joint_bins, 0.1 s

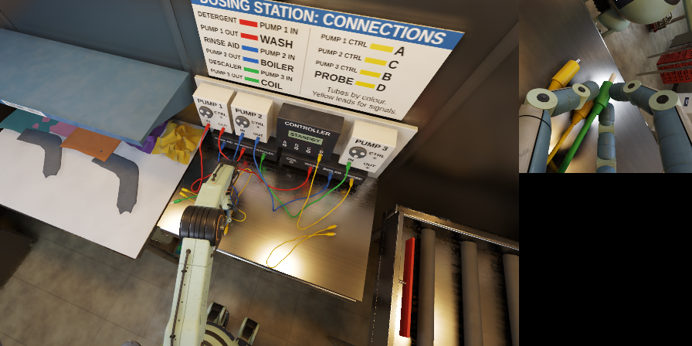R joints -16 56 66 7 105 -111, 387 155 926, -82 -9 -57, -37 83 41, 15, tips 0 -16 146, 11 7 145, -14 9 147. Torso joints 280. Base. Camera 199 -141 1909, 44 20 -88, 38 -93 -2

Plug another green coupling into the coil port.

129 131 124 130 133 129 25 128 128 128 128 128 128 128 128 128 128 128 128 128
